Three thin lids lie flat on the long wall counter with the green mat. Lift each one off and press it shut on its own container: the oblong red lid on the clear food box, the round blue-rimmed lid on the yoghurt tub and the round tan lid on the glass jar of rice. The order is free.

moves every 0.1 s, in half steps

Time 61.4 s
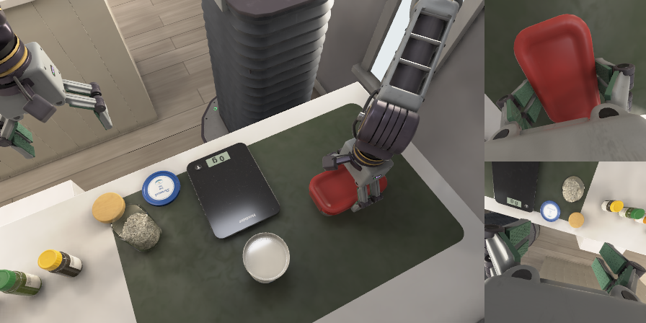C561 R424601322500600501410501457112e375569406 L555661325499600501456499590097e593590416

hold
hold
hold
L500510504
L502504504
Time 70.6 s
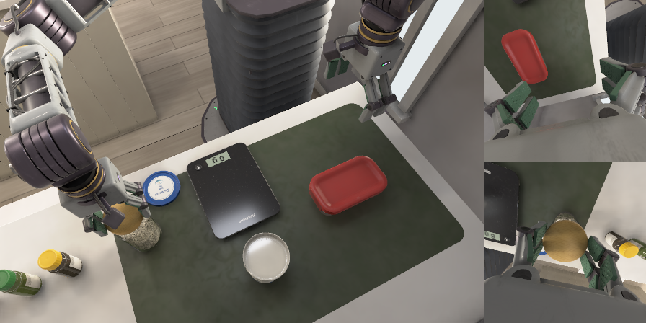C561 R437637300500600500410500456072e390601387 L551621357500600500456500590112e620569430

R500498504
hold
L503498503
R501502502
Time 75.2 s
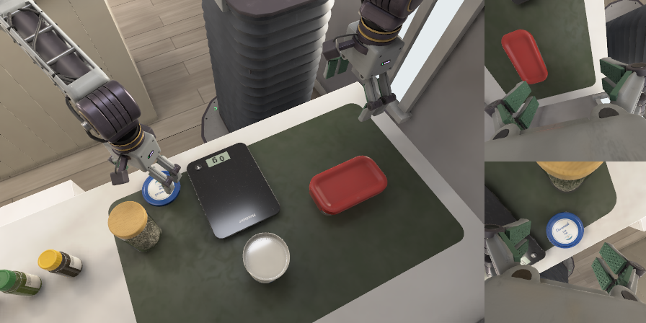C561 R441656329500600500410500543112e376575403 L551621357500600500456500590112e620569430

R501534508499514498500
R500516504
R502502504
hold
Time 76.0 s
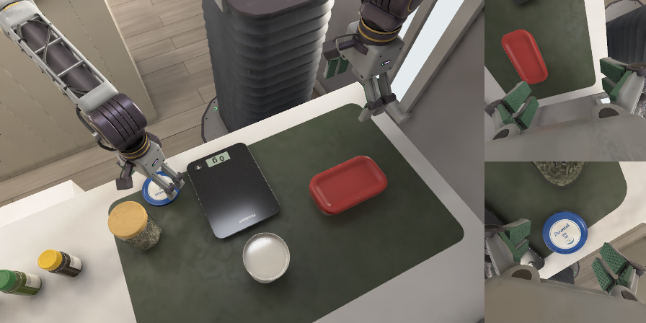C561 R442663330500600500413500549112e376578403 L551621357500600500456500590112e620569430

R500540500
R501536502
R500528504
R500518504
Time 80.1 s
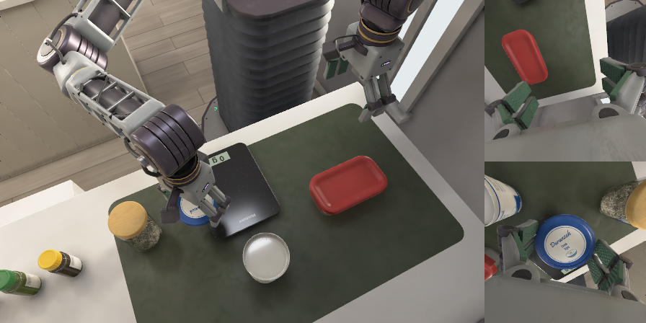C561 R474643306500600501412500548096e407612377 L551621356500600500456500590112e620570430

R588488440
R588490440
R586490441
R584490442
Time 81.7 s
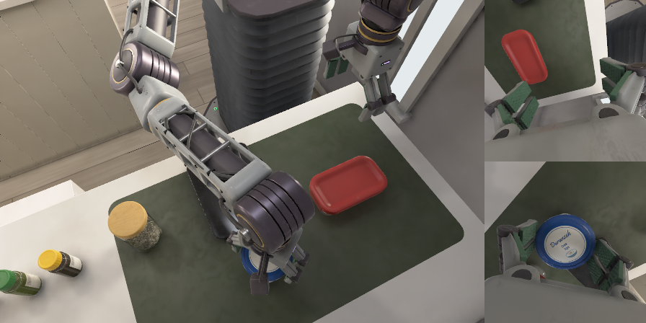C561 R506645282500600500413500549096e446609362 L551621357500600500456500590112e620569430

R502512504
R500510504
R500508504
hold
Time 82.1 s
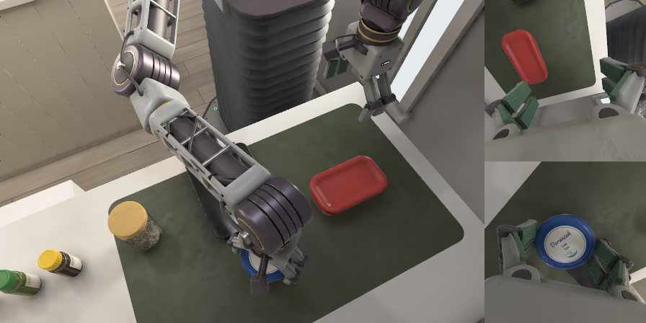C561 R506648283500600500413500549096e446611362 L551621357500600500456500590112e620569430

R501500502
hold
hold
R502504504
R500508504
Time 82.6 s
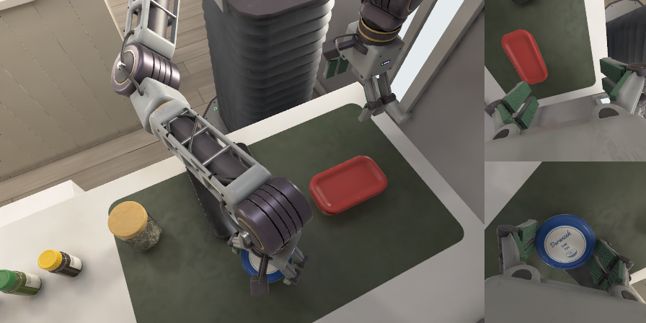C561 R506648282500600499413500549096e446611362 L551621357500600500456500590112e620569430

R500514504
R500518504
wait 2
R501510502
R502506504
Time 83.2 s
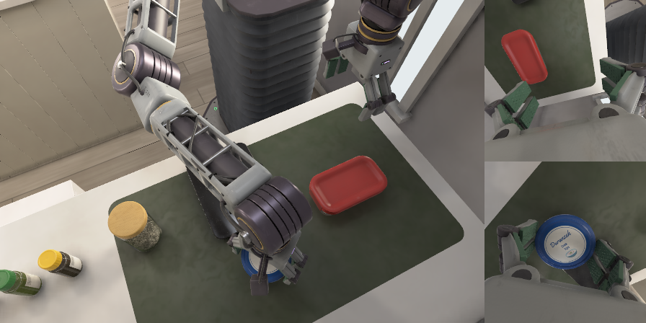C561 R506649282500600499413500549096e446611362 L551621357500600500456500590112e619570430

R502500504
R502496504
hold
hold
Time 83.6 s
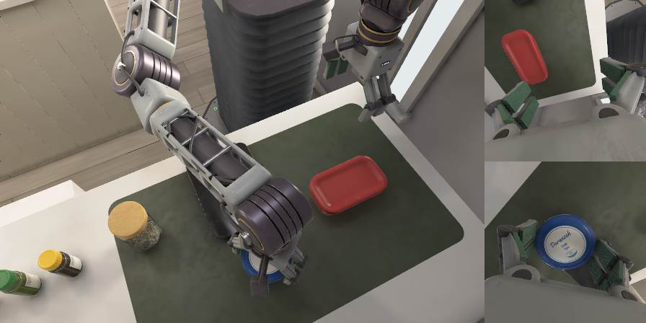C561 R506649282500600500413500549096e446611362 L551621356500600500456500590112e620570430

R500496504500498500516
hold
hold
hold
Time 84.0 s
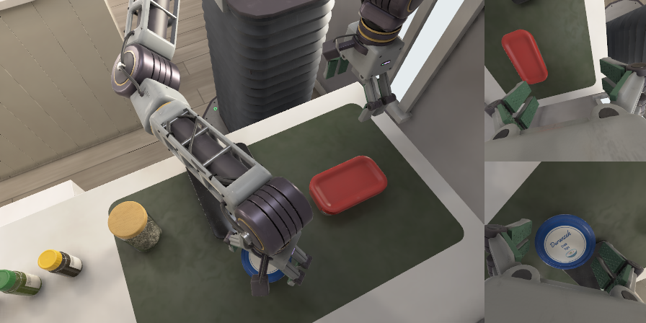C561 R506649283500600500413500548112e446611362 L551621357500600500456500590112e620569430

hold
hold
R501486502e507486495
R501470502
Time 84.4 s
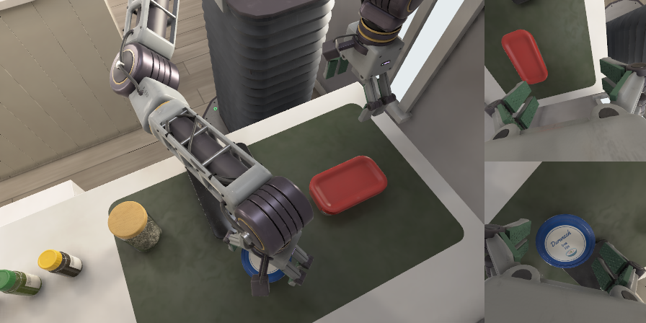C561 R506647282500600500413500549112e446610362 L551621357500600500456500590112e620569430

R497450503
R490432508
R473424513
R449430519
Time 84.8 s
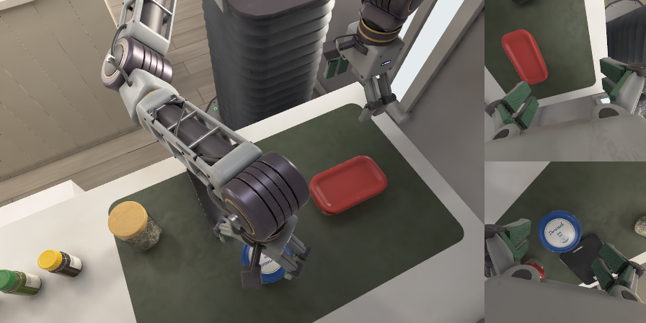C561 R501633284500600499413500548112e443606361 L551621357500600500456500590112e620569430

R436442522e441474505
R432454524e431466507
R442466522502502499500e438464508
R459478517e459470506
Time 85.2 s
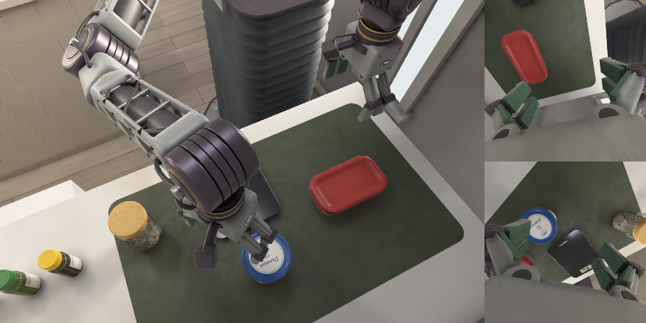C561 R488625288500600499413501549112e428600363 L550621357500600500456500590112e620569430

R478486509e479476502
R492492506e497490499
hold
hold
R502498504
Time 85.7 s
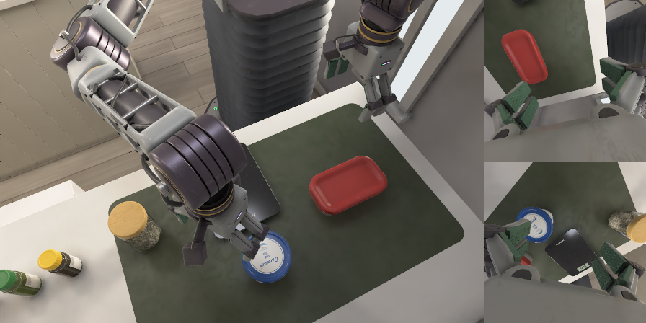C561 R486624288500600500413500549112e425597363 L551621357500600500456500590112e620569430

hold
hold
R502496504
R502496506
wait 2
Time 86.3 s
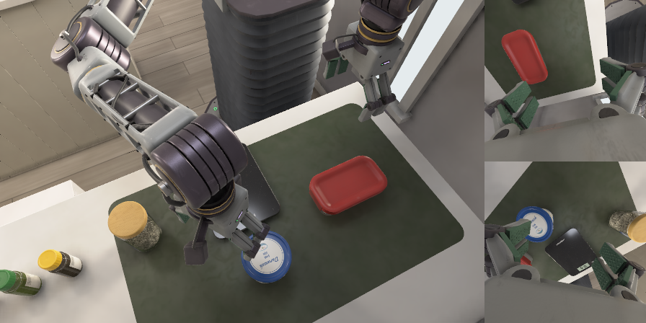C561 R486624289500600500413500549112e425597363 L551621357500600500456500590112e620569430

hold
hold
hold
hold
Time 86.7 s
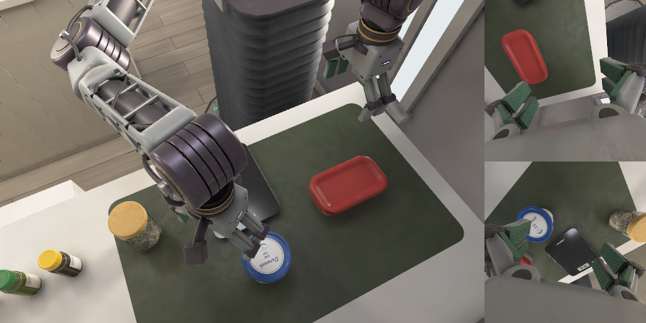C561 R486624289500600500413500549112e425597363 L551621357500600500456500590112e620569430

hold
hold
hold
hold
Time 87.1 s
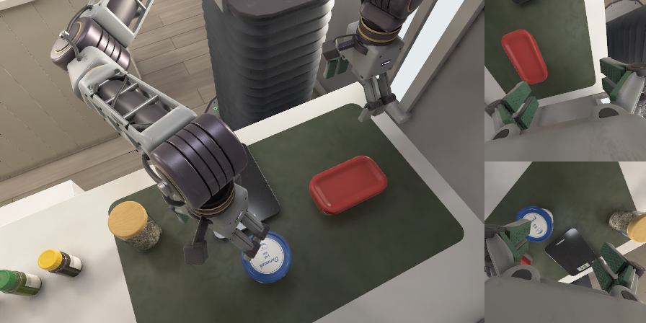C561 R486624289500600500413500549112e425597363 L551621357500600500456500590112e620569430

done
